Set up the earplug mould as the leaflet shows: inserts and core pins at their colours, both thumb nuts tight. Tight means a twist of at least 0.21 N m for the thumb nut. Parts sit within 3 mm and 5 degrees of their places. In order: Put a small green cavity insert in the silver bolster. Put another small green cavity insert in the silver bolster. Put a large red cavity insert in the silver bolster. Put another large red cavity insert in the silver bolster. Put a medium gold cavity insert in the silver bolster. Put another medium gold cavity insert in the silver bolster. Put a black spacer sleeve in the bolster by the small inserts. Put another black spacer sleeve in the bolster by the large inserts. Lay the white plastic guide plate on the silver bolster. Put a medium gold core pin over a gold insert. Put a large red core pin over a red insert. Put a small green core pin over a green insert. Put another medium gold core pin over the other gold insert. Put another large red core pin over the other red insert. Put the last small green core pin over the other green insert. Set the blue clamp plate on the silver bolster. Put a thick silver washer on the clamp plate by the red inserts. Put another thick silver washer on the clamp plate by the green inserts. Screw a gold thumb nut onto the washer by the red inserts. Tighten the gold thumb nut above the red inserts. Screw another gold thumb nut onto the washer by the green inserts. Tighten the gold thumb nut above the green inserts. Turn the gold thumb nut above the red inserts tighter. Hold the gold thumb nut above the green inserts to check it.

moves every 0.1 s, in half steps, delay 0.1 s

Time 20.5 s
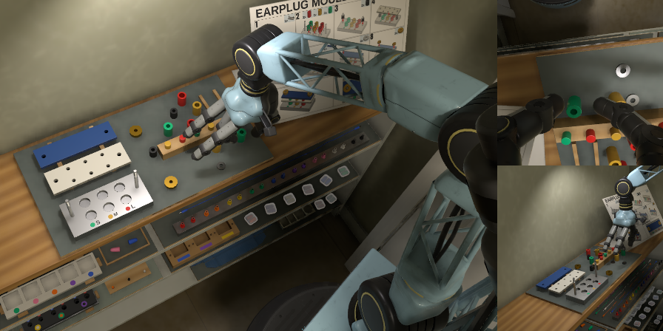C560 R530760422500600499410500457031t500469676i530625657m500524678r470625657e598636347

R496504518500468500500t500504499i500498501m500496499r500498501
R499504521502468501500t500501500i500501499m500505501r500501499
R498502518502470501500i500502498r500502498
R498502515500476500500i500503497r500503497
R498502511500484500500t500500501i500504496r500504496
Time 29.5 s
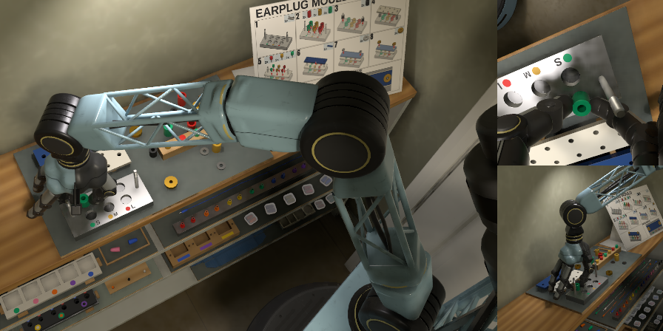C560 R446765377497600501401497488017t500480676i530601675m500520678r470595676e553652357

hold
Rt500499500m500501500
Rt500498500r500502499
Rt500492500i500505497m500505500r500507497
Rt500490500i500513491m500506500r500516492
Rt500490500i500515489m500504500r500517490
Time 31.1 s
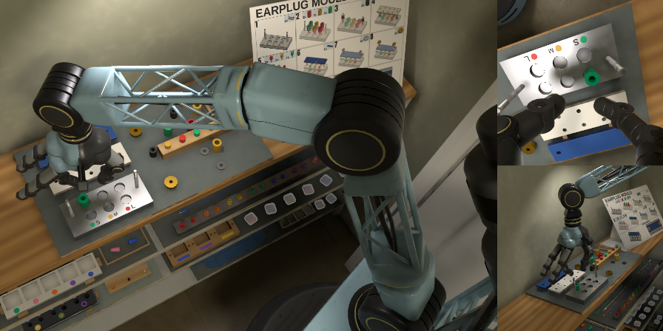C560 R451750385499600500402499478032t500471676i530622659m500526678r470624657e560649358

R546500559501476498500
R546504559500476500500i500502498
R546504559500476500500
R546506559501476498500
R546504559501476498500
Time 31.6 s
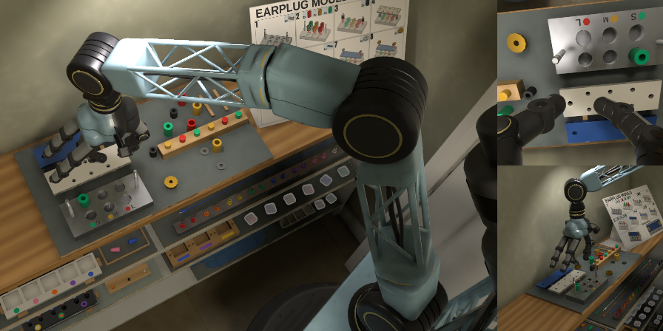C560 R463751401500600500410500457032t500471676i530625657m500526678r470624657e567648362

R548504560500476500500
R546506559500476500500
R543506557500478500500
R539510552501482498500
R536514541501488498500
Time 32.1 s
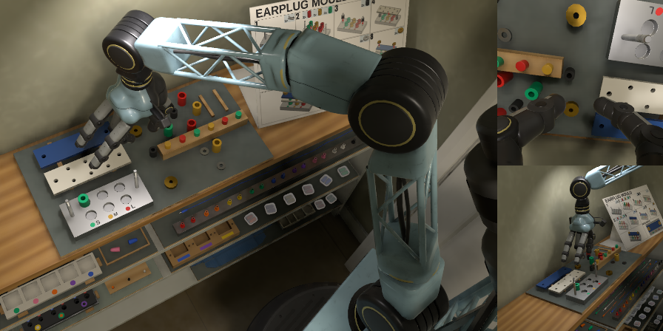C560 R475752416500600499422499438032t500471676i530625657m500526678r470624657e573647367

R529520532500494500500
R525522527500496500500
R525522527500496500500
R524522526500494500500
R524520526
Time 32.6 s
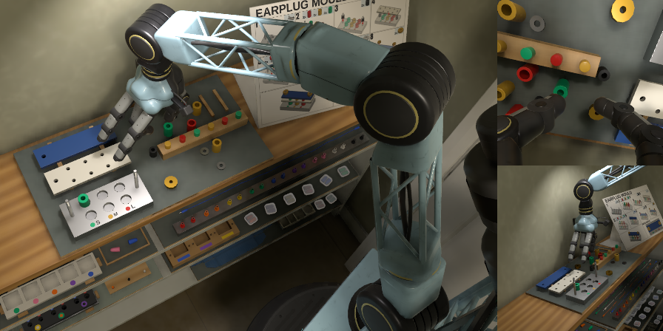C560 R483758425500600499426500433032t500471676i530625657m500526678r470624657e575647370

R518516520501496498500
R513510513
R507506507
hold
hold
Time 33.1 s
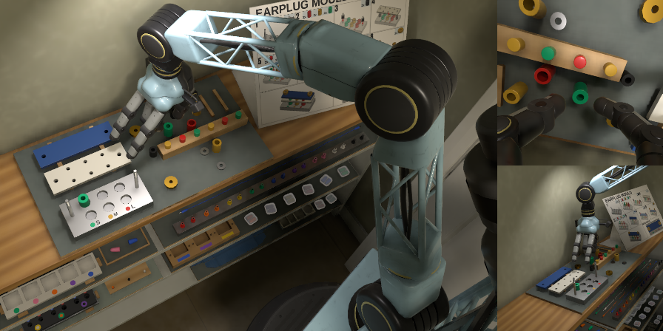C560 R487761429501600500428500431032t500471676i530625657m500526678r470624657e576648371

hold
R500506500
R500514500
R500524500
R500528500
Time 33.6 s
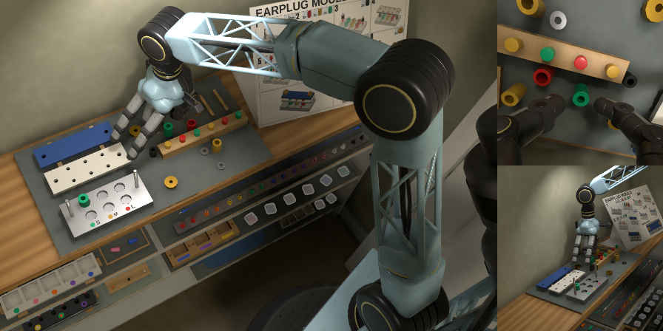C560 R486764429501600500428500431032t500471676i530625657m500526678r470624657e575649372

R498524499
R500516500
R500508500
hold
hold
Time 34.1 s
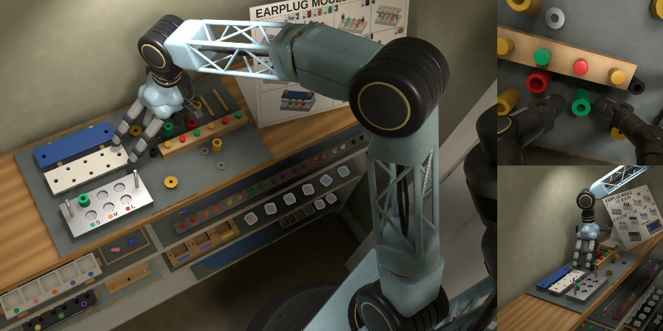C560 R486768429501600500428500431032t500471676i530625657m500526678r470624657e574649373

hold
Rt500503500m500496500
Rt500507500m500495500
Rt500510500m500495500
Rt500505500m500495500
Rt500505500m500495500
Rt500502499m500496498r500500501
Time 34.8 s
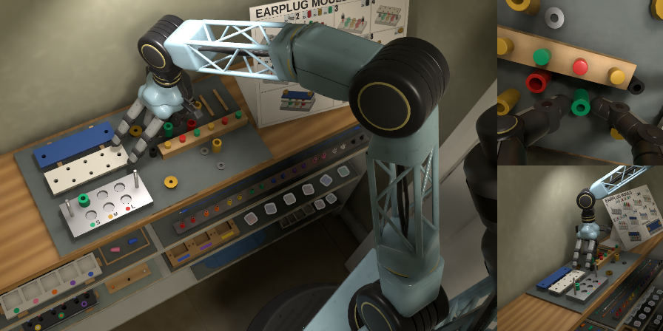C560 R486768429501600500428500431020t500478676i530625657m500521678r470624657e574649373

Rt500505498i500495504m500491497r500497503
Rt500509496i500493506m500486494r500493506
Ri500493506r500493506
Rt500509497i500492506m500486495r500492506
Ri500492506r500492506
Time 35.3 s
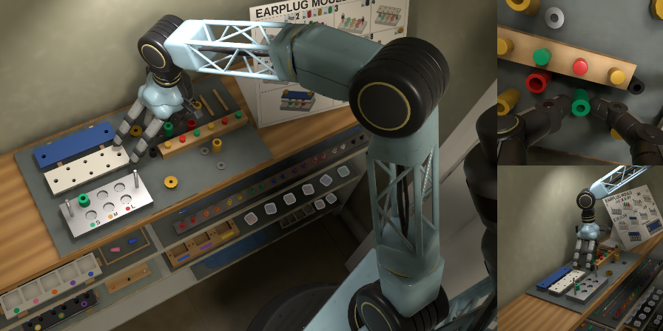C560 R486768429501600500428500431016t500480675i530618662m500519678r470619662e574649373

Ri500492506r500492506
Ri500492505r500492505
R500494500i500492505r500492505
R500484500i500492505r500492505
R500472500i500492505r500492505
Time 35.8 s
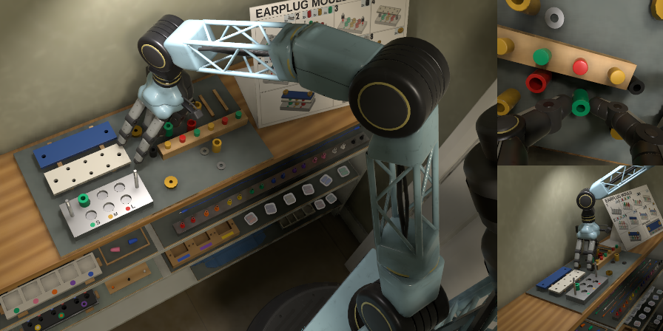C560 R486767429501600500428500431016t500480675i530606671m500519678r470607670e574649373

R501462498i500493504r500492505
R500458496i500496502r500494503
R498456492
R492458479500498500500
R482460456i500498500r500498500
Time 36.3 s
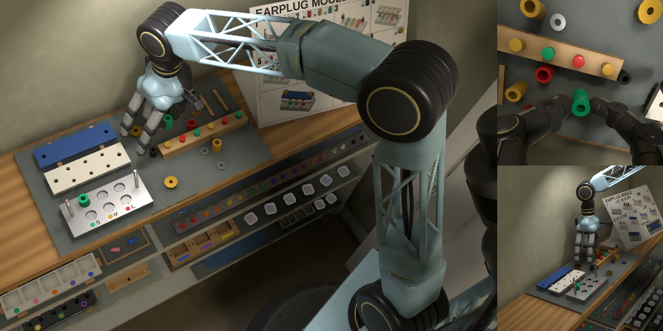C560 R486757427501600500428500431016t500480675i530599675m500519678r470597675e577647369

R476462440500496500500
R472464436500496500500i500498501r500498501
R472466436500496500500i500498501
R470470435497494501500
R467476435496492502500
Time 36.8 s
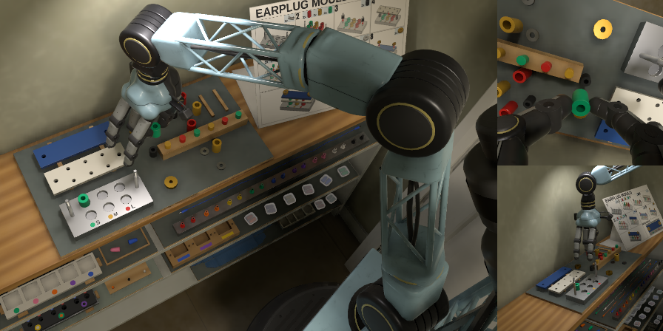C560 R479747411500600500430500428016t500480675i530596676m500519678r470595676e577644361

R466480437496492502500
R463482435499494502500
R462486436499494502500
R460490435
R456496438e480506502
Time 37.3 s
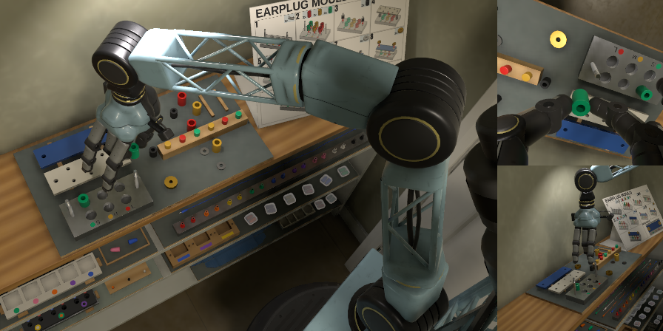C560 R469742394499600499435498424016t500480675i530595676m500519678r470595676e575643357

R453502438
R452504440
R453502438
R453502438
R460516447
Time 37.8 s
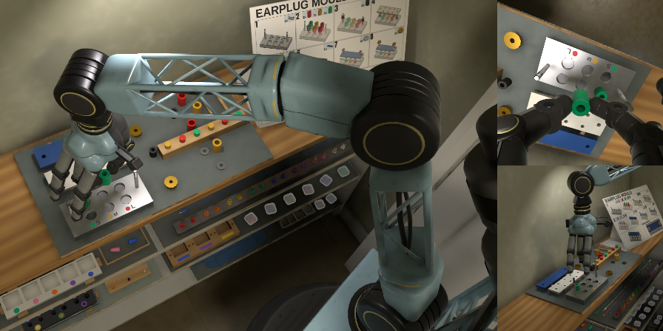C560 R457742378499600498435498424016t500480675i530595676m500519678r470595676e567646357

R467540461
R481554477
R494552491
R500546500
R501544503
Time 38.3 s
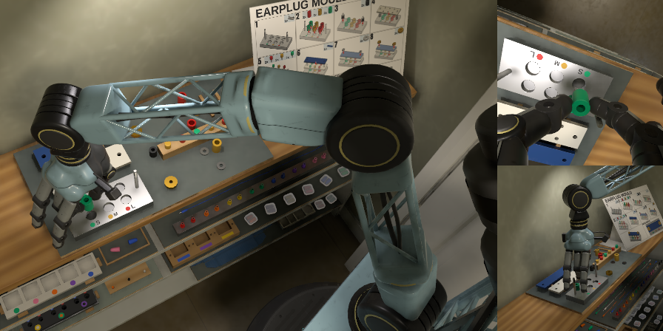C560 R451753370499600498435498424016t500480675i530595676m500519678r470595676e560649359

R500538500
R500528500
R500516500499500502500
R500506500
hold
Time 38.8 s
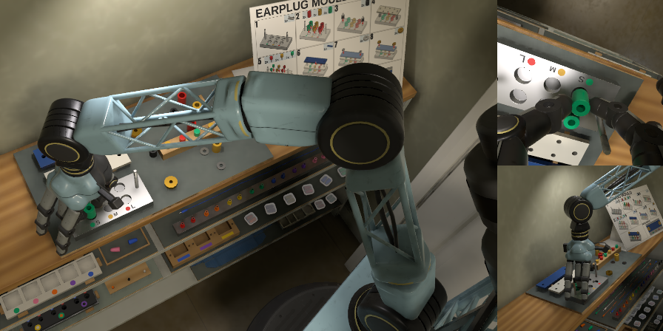C560 R450762370498600498435497424016t500480675i530595676m500519678r470595676e559650360

hold
hold
R501500503
hold
R499502502
R500502500
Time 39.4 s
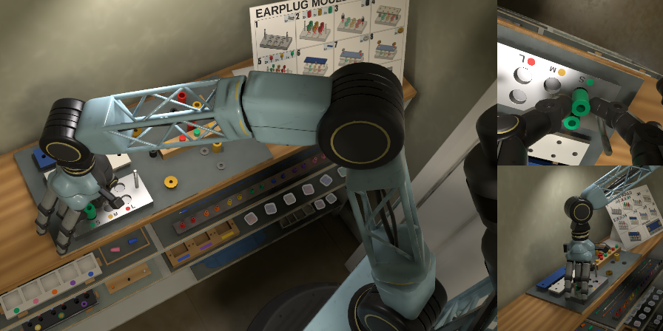C560 R451762370498600498435497424016t500480675i530595676m500519678r470595676e559650360

R500504500
R502504501
R500506500
R500506500
R500506500
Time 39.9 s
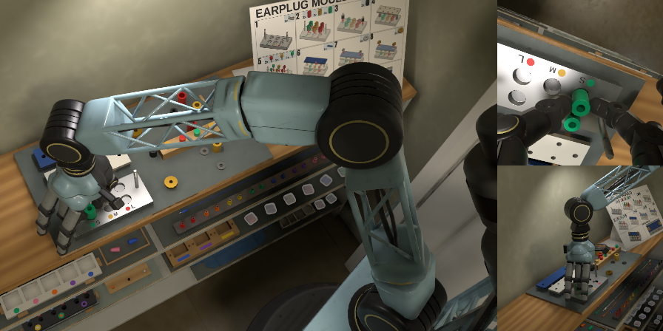C560 R451763370498600498435497424016t500480675i530595676m500519678r470595676e558651360

R500504500
R500504500
R500506500
hold
hold
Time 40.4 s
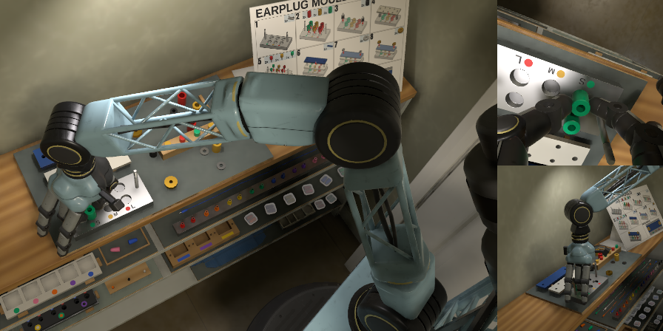C560 R450764370498600498435497424016t500480675i530595676m500519678r470595676e558651361

hold
Rt500504499m500493498
R503502499t500501500m500499500
Rt500499500m500501500
hold
Rt500499499m500500499
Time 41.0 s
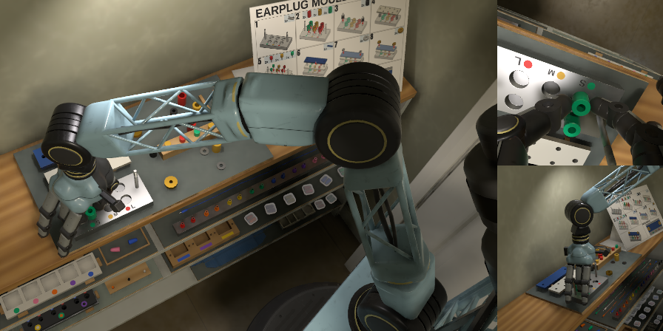C560 R451765370498600498435497424019t500478676i530595676m500521678r470595676e558651361

Rt500499500m500501500
Rt500495500m500504500
Rm500504500
Ri500505497m500503500r500505497
R500498500i500516491m500501500r500517491
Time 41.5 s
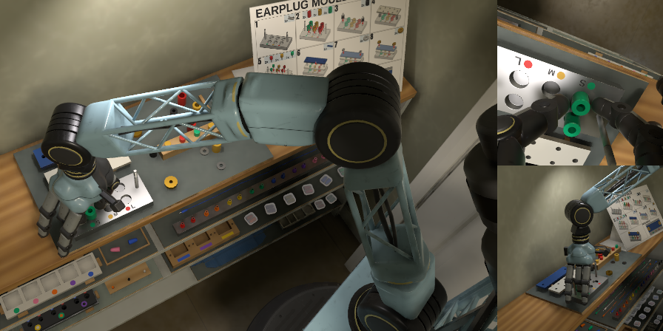C560 R451765370498600498435497424027t500474676i530596676m500525678r470595676e558651361

R500490500t500498500i500517491m500502500r500523486
R500478500t500498500i500516490
R500464500i500514490r500513490
R499454502i500512491r500509493
R505442508502502497500i500509493
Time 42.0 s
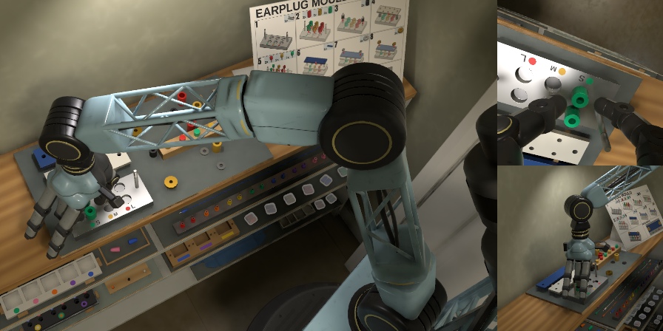C560 R451758370498600498435497424031t500472676i530620661m500527678r470621660e560649359

R512438515503506495500i500505496r500504497
R524450529502508497500
R536468545501508498500
R544484558501508498500r500501499
R549492561501508498500
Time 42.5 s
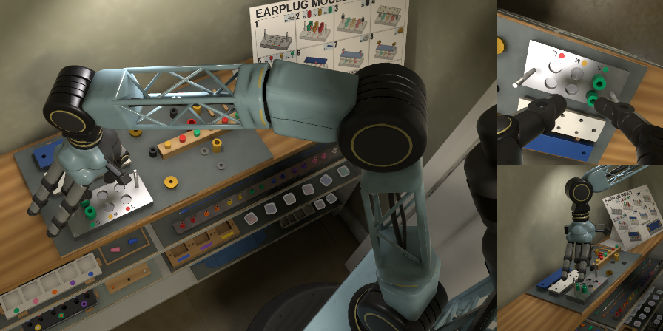C560 R458746380500600500430500428032t500472676i530624657m500527678r470623658e567646357

R551496562500510500500
R552498565500510500500r500502498
R552500565500508500500
R550502564500508500500
R548508563501508498500
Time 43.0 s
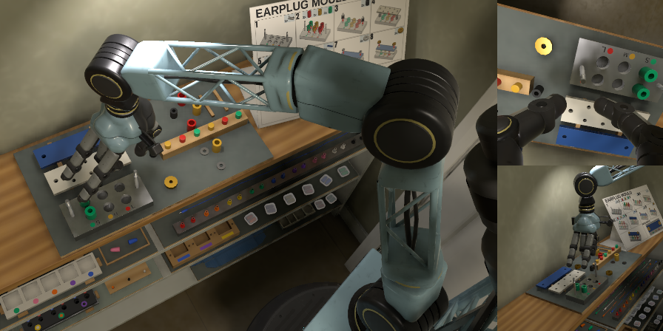C560 R472746397500600499425499434032t500472676i530625657m500527678r470623659e575643358

R547510564501506498500
R547510564500506500500r500503497
R550512564500508500500
R550514564501508498500
R547512564501506498500
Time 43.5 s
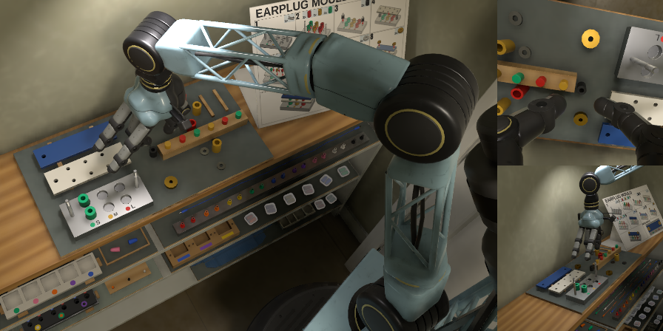C560 R485749414500600500420500440032t500472676i530625657m500527678r470622659e580643360

R547512564500506500500
R547516562500508500500
R541522548
R531526533
R526528526
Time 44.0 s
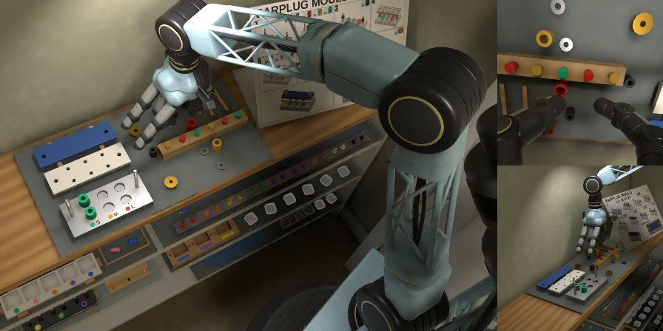C560 R496754428500600499418500443032t500472676i530625657m500527678r470622659e582643364

R523530524
R517526518
R513518510
hold
R502502501
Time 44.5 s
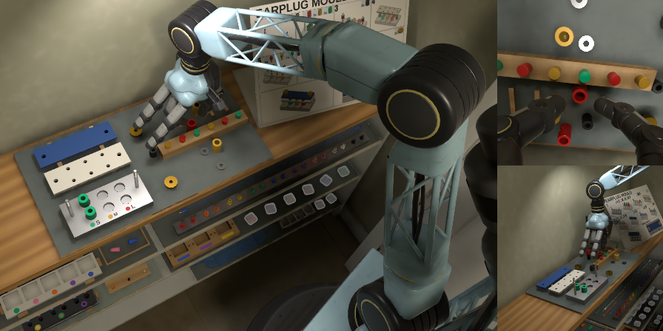C560 R500760432500600499418500443032t500472676i530625657m500527678r470622659e583644367

hold
hold
R500504500
R500510500
R499518502
R499522502
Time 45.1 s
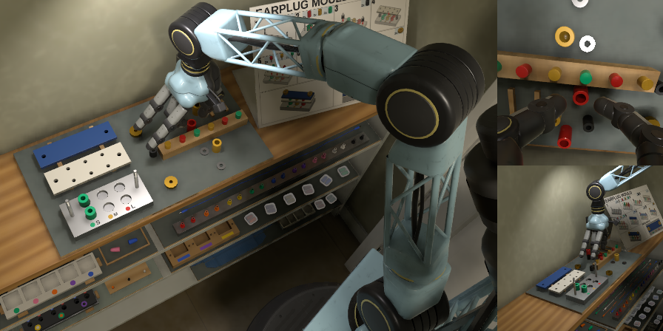C560 R500762432500600499418500443032t500472676i530625657m500527678r470622659e582645368

R499524502
R500522500
R500518500
R500512500
R500506500
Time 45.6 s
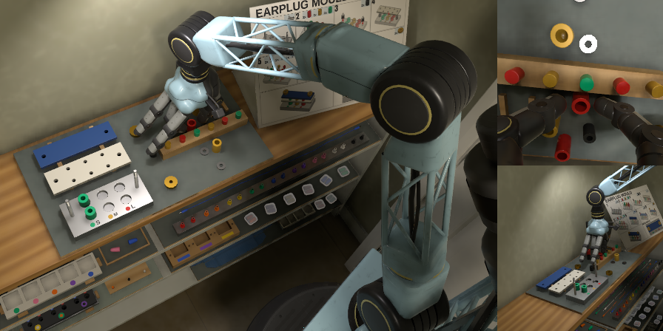C560 R500768432500600499418500443032t500472676i530625657m500527678r470622659e581646370

R500502500
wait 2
Rt500503500m500497500r500502498
Rt500504500m500495500
Rt500504500
Rt500504500m500495500
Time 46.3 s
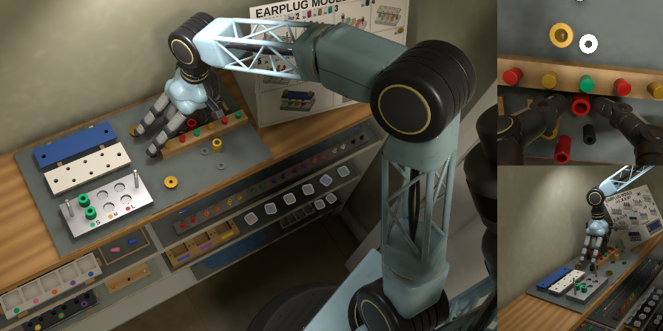C560 R500768432500600500418500443025t500475676i530625657m500523678r470621660e581646370

Rt500504500m500496500
Rt500504499i500499501m500493498r500502498
Rt500500501i500500499m500499500r500503497
Rt500503499i500499500m500495498
Rt500508497i500497502m500487495r500500499
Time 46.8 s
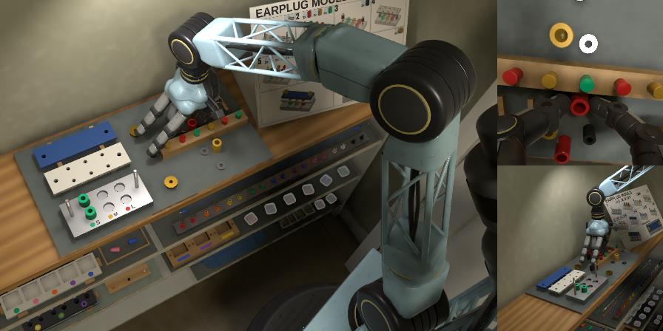C560 R500768432500600500418500443019t500477676i530621660m500520678r470621661e581646370

Rt500513495i500495504m500480492r500496503
Ri500494505m500483493r500493505
Ri500495504r500494504
R500496500t500511496i500496503m500484494r500497502
R500490500i500496502r500499500
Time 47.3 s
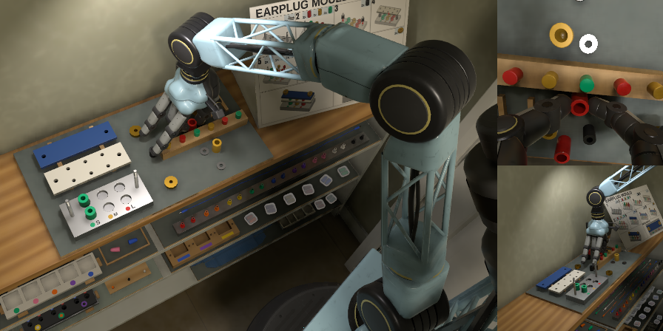C560 R500768432500600500418500443016t500479675i530612668m500518677r470607671e581646370

R500484500i500497502m500485494
R500478500t500510497i500498501
R500470500i500495503m500485495
R500464500
R500462500
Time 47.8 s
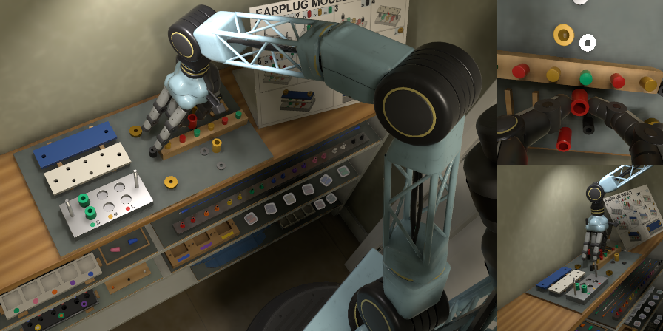C560 R500761432500600500418500443016t500479675i530605672m500518678r470602674e582644367

R500464500t500508497i500497502m500486495
R500472500t500507497i500497501m500488495
Rt500506498m500489496r500506496
Rm500490496
R500500500i500496502
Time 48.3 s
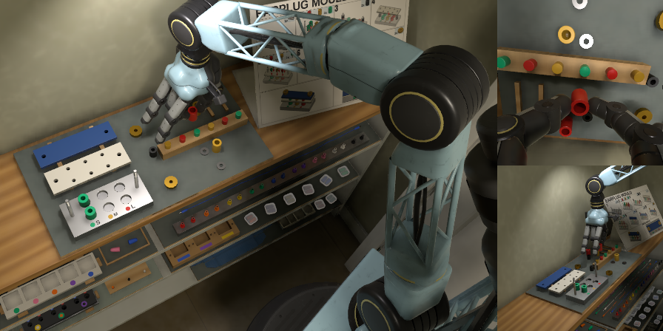C560 R500755432500600500418500443016t500479675i530601674m500518678r470603673e583644365

Ri500495502r500505497
R497496493500504500500
R492494483500512500500
R487488468500518500500i500498501
R483484459500524500500
R480482452500530500500
